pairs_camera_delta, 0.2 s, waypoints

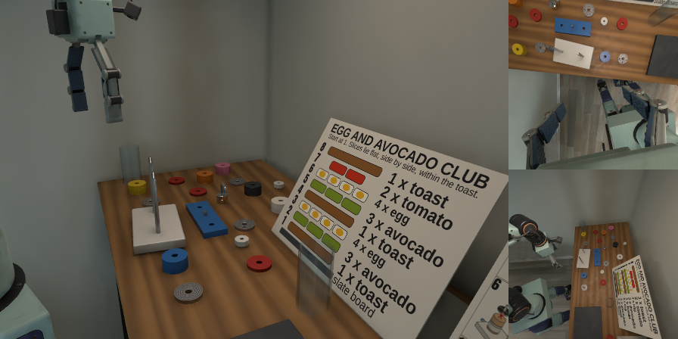R -277 -101 671, -1 94 34, 72 24 -66, 122. Base. Camera 452, 1 -94 -34

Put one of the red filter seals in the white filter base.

position x=+32 y=+26 z=-15 rotation rx=+0.0 ry=+3.8 rz=+1.4 grip=-40
